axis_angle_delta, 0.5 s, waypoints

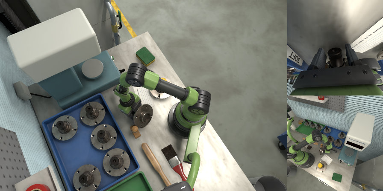R 250 29 20, -32 13 -94, -37 -93 0, 56. Camera 130 308 1032, 9 -34 -93, -96 -27 0

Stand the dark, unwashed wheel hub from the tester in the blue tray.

position: 0.0 0.0 0.0; rotation: -0.44 -0.90 0.06 0.4; gripper: 2.5
